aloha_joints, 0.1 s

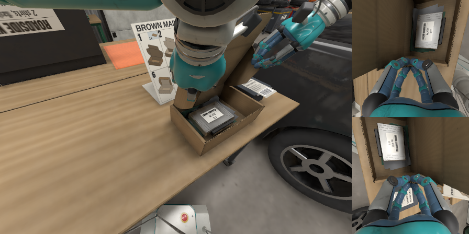R joints 59 65 -68 93 104 -51 44, 508 -246 998, 17 52 -84, 97 -25 4, 5, tips 0 -10 124, 9 0 124, 0 8 123, -9 0 123. L joints 71 13 -79 109 -143 96 4, 383 -40 995, 54 -8 -84, -21 -98 -4, 5, tips 0 9 124, 9 0 125, 0 -9 122, -9 0 124. Torso joints 556. Base. Head 0 48. Camera 154 0 1149, 67 0 -74, 0 -100 0
[1.237, 0.231, -1.384, 1.910, -2.500, 1.677, 0.063, 0.04, 0.000, 0.009, 0.124, 0.009, 0.000, 0.125, 0.000, -0.009, 0.122, -0.009, 0.000, 0.124, 1.032, 1.137, -1.192, 1.632, 1.819, -0.887, 0.772, 0.04, 0.000, -0.010, 0.124, 0.009, 0.000, 0.124, 0.000, 0.008, 0.123, -0.009, 0.000, 0.123, 0.556, 0.000, 0.000, 0.000, -0.001, 0.838]

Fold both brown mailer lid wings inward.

[1.295, 0.174, -1.572, 1.916, -2.599, 1.632, 0.208, 0.00, 0.001, -0.009, 0.113, -0.014, -0.001, 0.110, 0.002, 0.002, 0.116, 0.013, -0.001, 0.109, 0.881, 1.165, -1.137, 1.641, 1.916, -0.792, 0.551, 0.00, 0.000, 0.004, 0.115, -0.014, 0.000, 0.108, 0.001, -0.010, 0.112, 0.009, 0.001, 0.111, 0.556, 0.000, 0.000, 0.000, -0.001, 0.837]
